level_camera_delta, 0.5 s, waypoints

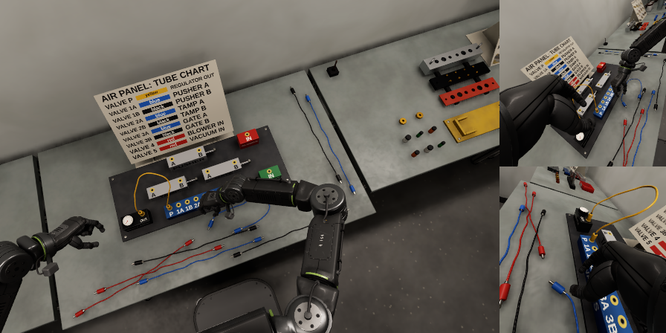R -153 1142 242, -7 95 -31, -97 0 22, 14, tips 13 21 104, 13 58 105, 5 37 62, -8 34 55, -18 33 50. L -401 844 118, 41 91 -10, -25 0 -97, 14, tips 12 -21 105, 13 -58 105, 5 -37 62, -8 -34 55, -18 -33 50. Base. Camera 1220, -1 94 35, 100 1 0

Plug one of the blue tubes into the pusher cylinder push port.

R500504499501500500501t500500500i500500499m500500500r500500499l500500500 L495497498500500500500t500500500i500500500r500500500l500500500
